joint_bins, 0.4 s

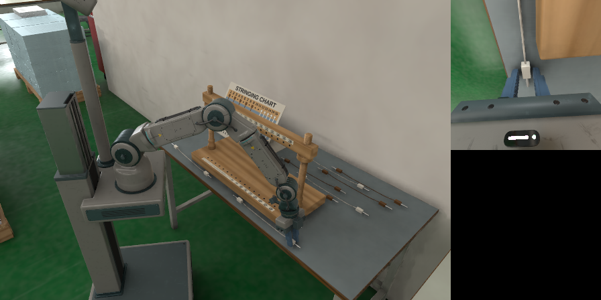R joints 14 59 -13 82 5 28 34, 643 -276 15, 14 -21 -97, 85 53 0, 24. Torso joints 475. Base. Camera 285 -1073 977, 11 83 -55, 99 -13 0

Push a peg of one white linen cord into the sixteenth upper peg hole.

116 125 118 143 126 108 137 56 128 128 128 128
